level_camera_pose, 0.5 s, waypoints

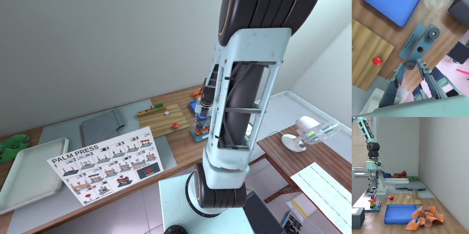R 151 590 424, -1 100 0, 95 1 -30, 41. Base. Camera 736, 0 78 63, 100 0 0
R538647356499600500595501470041 B500500500

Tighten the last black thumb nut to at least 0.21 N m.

R538647356499600500595501470001
